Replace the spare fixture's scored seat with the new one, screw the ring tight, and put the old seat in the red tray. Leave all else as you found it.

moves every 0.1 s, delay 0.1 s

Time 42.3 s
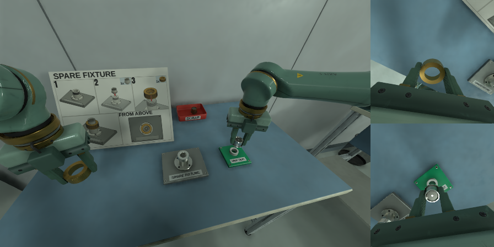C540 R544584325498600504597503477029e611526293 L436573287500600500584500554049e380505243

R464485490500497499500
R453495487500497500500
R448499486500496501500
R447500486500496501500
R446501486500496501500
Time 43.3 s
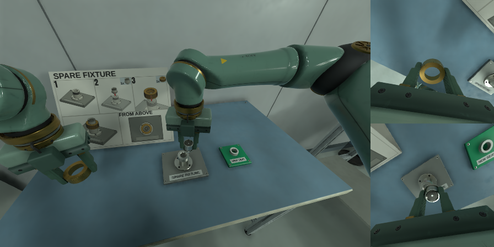C540 R499578313499600503599502489029e572519311 L436573287500600500584500554049e380505243

R497508499
hold
hold
R501500499
hold
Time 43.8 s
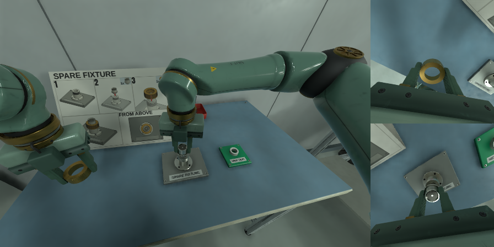C540 R496582312498600503599502489029e569521312 L436573287500600500584500554049e380505243

R501501500
R501502500
R501503500
R500504499
R500505499
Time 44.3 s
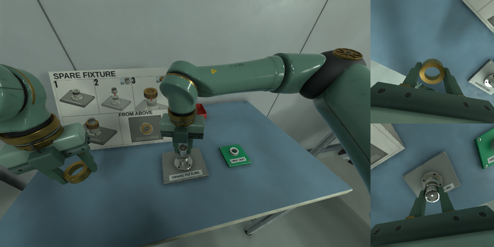C540 R496583313498600503599503489029e569521312 L436573287500600500584500554049e380505242

R500505499
R501505499
R501507499
R501506499
hold
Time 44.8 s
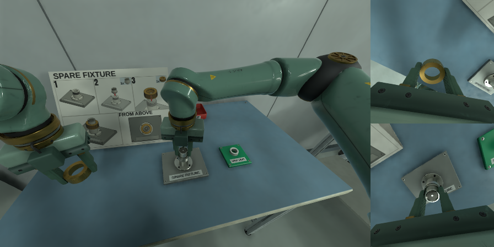C540 R496586313498600503599503489029e569523312 L436573286500600500584500554049e380505242

hold
R500499499500500500500
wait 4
R500500499500500500521
hold
hold
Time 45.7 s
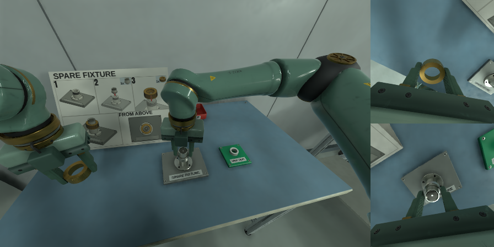C540 R496586313498600504599503489050e569523313 L436573287500600500584500554049e380505242

R501499500
R501496500
R500489499
R502481499
R506473499
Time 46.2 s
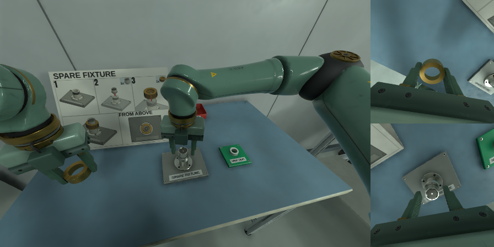C540 R496583313498600504599503489050e570522312 L436573287500600500584500554049e380505242

R516473500499501500500 L504499500
R531482501499503500500 L512499504
R544492502500504500500 L523500508
R551497502500505499500 L534500512
R552497502500505499500 L542500515
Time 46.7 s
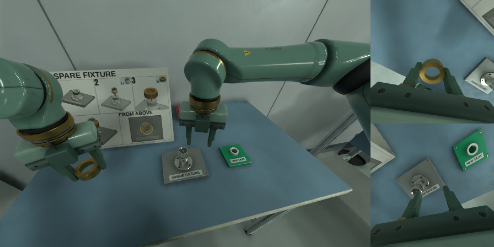C540 R511574313497600503599503485050e582517308 L443573289500600500584500554049e383503247

R551498502500504500500 L547499517
R551498503500504500500 L549499517
R552499502500504499500 L549500518
R552499501500505499500 L549500518
R551499502500505499500 L549501517
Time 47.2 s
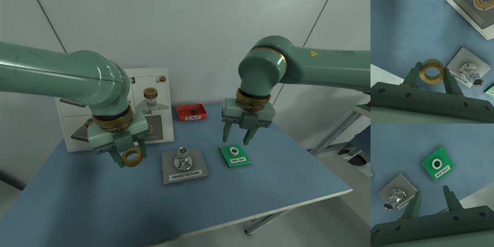C540 R539573315497600504597503477050e607520295 L468573299499600500584501554049e404499264

R549499502499504499500 L549501517
R546499501500504499500 L548500517
R540499501500504499500 L545499516
R529499500 L538500513
R517499500500501499500 L528503510
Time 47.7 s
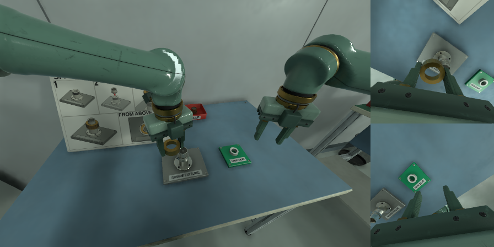C540 R562573316497600503595504470050e624527278 L493574308499600500584501554049e428500276

R507499500500501499500 L516507506
R502499500 L507509503
L502510501
L500511500
L500511500
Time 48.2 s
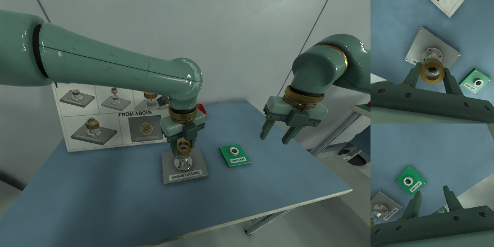C540 R566573316498600503595503469050e626529276 L499579310500600500584500554049e436504279

L500509500
hold
hold
hold
L500499499
L499501499
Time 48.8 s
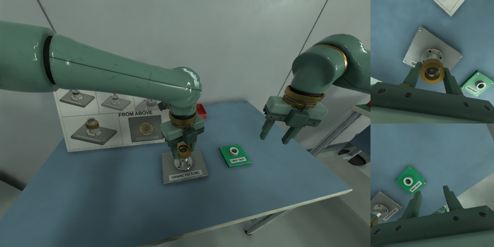C540 R566573316498600503595503469050e626529276 L499582310500600500584500554049e436506280

L499502499
L499504499
L500505499
L500505500
L500505500
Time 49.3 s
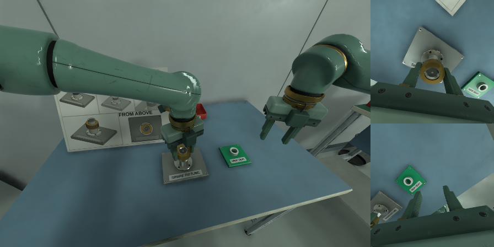C540 R566573316498600503595503469050e626529276 L499584310500600500584500554049e436507281

L500505499
L500505499
L500505499
L500503499
L500499499
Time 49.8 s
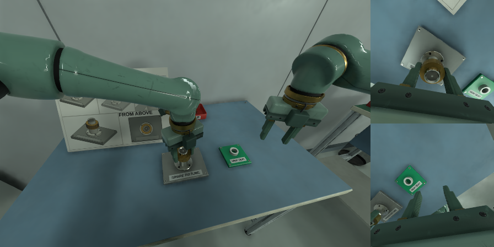C540 R566573316498600503595503469050e626529276 L499587310500600500584500554049e436509282

hold
hold
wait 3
L500499499500524500500
L500499499500547500500
L500499499500555500500
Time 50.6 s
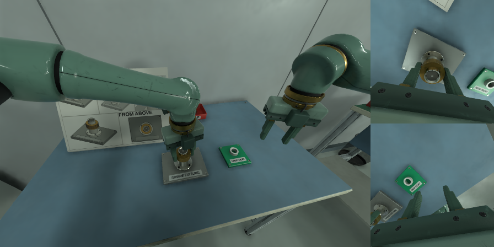C540 R566573316498600503595503469050e626529276 L499587310500600501594500533049e435510282

L500499499500556500500
L501500499500556500500
L501500499500555500500
L501500499500555500500
L501500499500555499500
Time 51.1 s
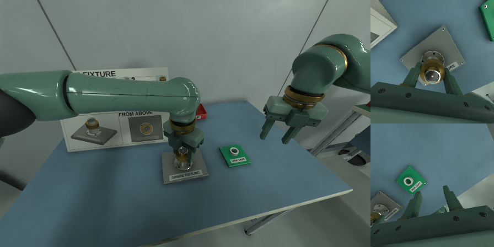C540 R566573316498600503595503469050e626529276 L496587309500600500576500435049e431522286

L501499499500556500500
L501499499500556500500
L501499498500556500500
L501499498500556500500
L502499498500555500500
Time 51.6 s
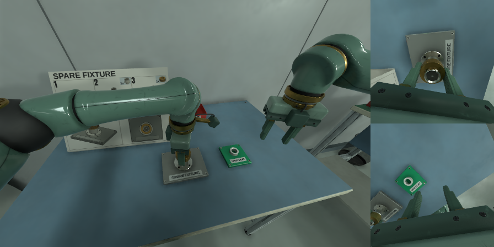C540 R566573316498600503595503469050e626529275 L494587312500600500482500402049e429534287

L502499498500555500500
L501499498499556500500
L501499498499556500500e504525500
L501499498499556500500
L501499497500556500500
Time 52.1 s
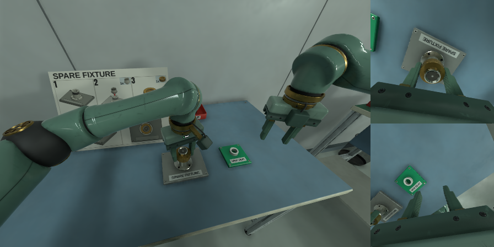C540 R566573316498600503595503469050e626529275 L495587314500600500410500456049e430546288

L501499497500556500500
L501499497500555500500
L500499498500556500500e503509499
L500499498500556500500e500501500
L500499498499556500500e500501500
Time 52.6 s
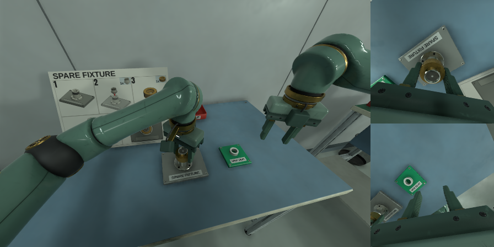C540 R566573316498600503595503469050e626529276 L498587314499600500423500564049e432555287

L500500498499552500514e501502500
L500500498500533500509
L500500498500512500500
hold
L500499500499496500500
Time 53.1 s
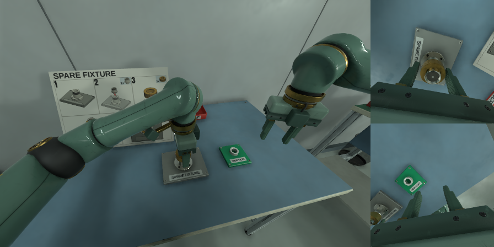C540 R566572316498600503595503469050e626529276 L500587313499600500474500597058e433556287

L500499500500476500500
L500500499500455500500
L500499499500446500500
L499499500500445500500
L499499500500445500500
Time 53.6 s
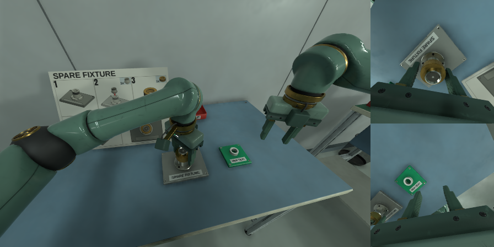C540 R566572316498600503595503469050e626529276 L498587314499600500420500561058e431549288

L500499499500445500500e495481499
L500499499500444500500
L500499500500445500500
L500499500500445500500
L500499500500445500500
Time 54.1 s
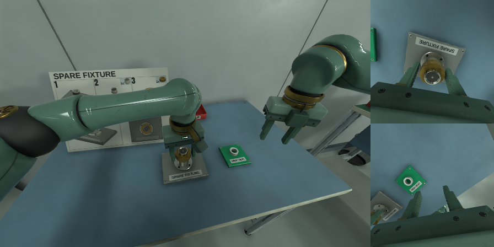C540 R565573316498600503595503469050e626529276 L496587314500600499407500462058e429538288

L500499499500444500500
L500499499500444500500
L500499499500445500500
L500499500500445500500
L500499500500445500500
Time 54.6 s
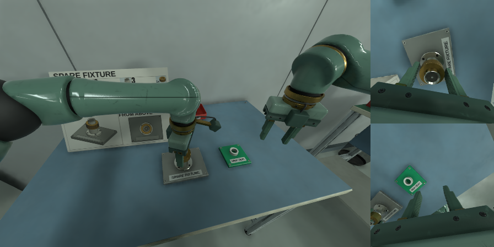C540 R565573316498600503595503469050e626529276 L495587312500600500486500401058e430525286

L500499499500444500500
L500499499500444500500
L499499500500444500500
L499499500500444499500
L500499499500445499500
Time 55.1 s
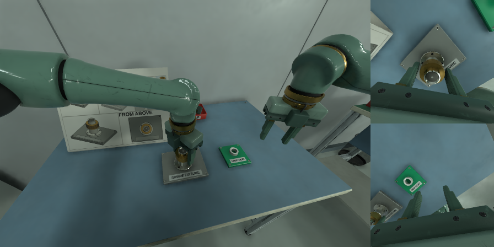C540 R565573316498600503595503469050e626529276 L496587310500600500579500439058e434514283

L500499499500445500500
L500499500500445500500e510485493
L500499500500445500500e504494497
L500499499500448500500e499502501
L500499499500467500500
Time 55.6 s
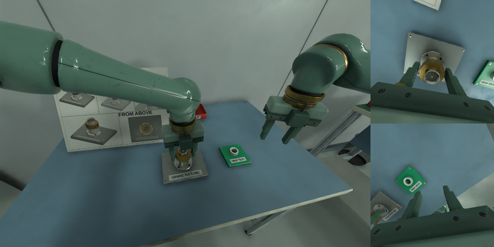C540 R566572316498600503595503469050e626529276 L498587310500600501596500527058e438505280

hold
L500500500500499500500
L500500500500500500460
L500500500500500500460
L500499499500500500460
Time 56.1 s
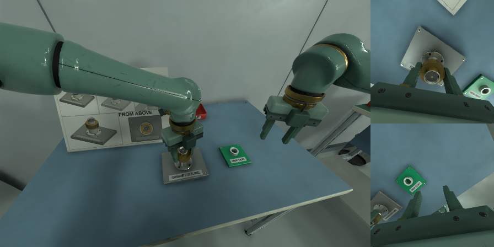C540 R566572316498600503595503469050e626529276 L499587310500600501584500554049e438506280

L500499499500501500490
L500499499500501500490
L500499499500500500490
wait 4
L500499499500523500500
L500499499500546500500
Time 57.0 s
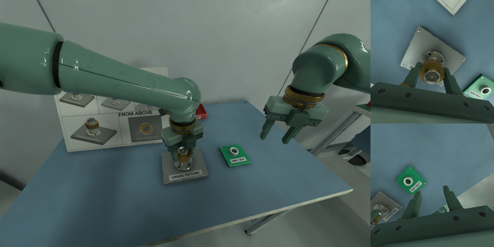C540 R566572316498600503595503469050e626529276 L499587310500600500584500554049e438506280

L500499499500555499500
L500499499500556500500
L500499499500556500500
L500499499500556500500
L500500499500555500500
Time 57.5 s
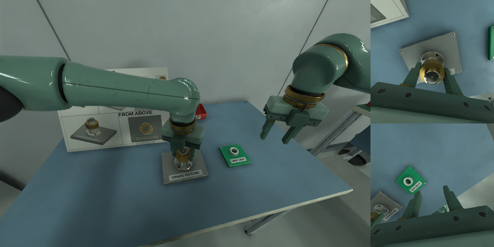C540 R566572316498600503595503469050e626529275 L497587309500600501592500461049e432517284

L500500499500555500500
L500499499500556500500
L500499499500556500500
L500499499500556500500
L500499499500555500500
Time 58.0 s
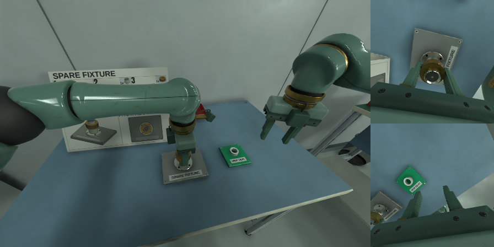C540 R566572316498600503595503469050e626529275 L495587311501600500513500401049e429529287

L500499499500555500500
L500499499500556500500
L500499499500555500500
L500499499500555500500
L500499499500555500500
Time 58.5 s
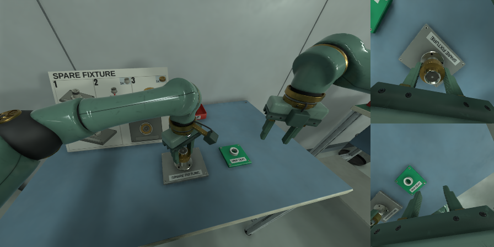C540 R566572316498600503595503469050e626529276 L495587313500600500421500439049e429541288

L500499499500556500500e505523499
L500499499500556500500
L500499499500556500500
L500499499500556500500
L500499499500556500500e505512499
